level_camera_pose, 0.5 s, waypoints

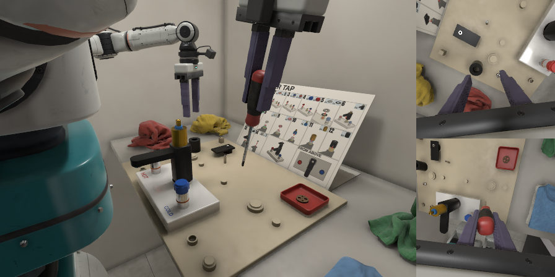R 85 79 389, -11 98 18, 52 21 -83, 29. L -64 196 776, 0 100 0, -38 0 -93, 64. Base. Camera 382, -1 36 93, 100 2 0
R521520347489598518552521417029 L484549444500600500462500407064 B500500500

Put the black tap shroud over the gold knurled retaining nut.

R521520347489598518552521417000 L484564453500600500523500403064
